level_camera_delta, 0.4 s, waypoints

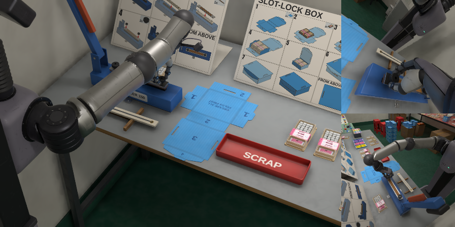R -61 1139 1446, -1 100 0, -81 -1 -58, 21, tips 11 22 104, 21 54 106, 7 56 106, -9 36 47. Camera 1239, -2 67 75, 100 3 0

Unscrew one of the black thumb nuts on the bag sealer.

R499499501500500500516t500492500i500510500m500508499r500499503
